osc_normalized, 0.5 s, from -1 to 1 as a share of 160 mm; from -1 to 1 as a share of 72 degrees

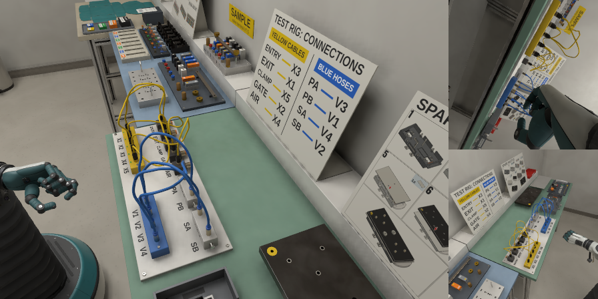R 196 -451 936, 1 -98 -19, 100 1 0, 9, tips 17 30 107, 17 64 108, 6 43 74, -10 40 66, -21 39 60. Base. Camera 112 -1036 1480, 56 53 -64, 69 -73 0

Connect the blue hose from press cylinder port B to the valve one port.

[0.016, -0.007, -0.006, 0.002, 0.002, 0.000, 0.81, 0.000, 0.000, 0.000, 0.000, 0.000, 0.000, 0.000, 0.000, 0.000, 0.000, 0.000, 0.000, 0.000, 0.000, 0.000, -0.006, 0.004, 0.001]
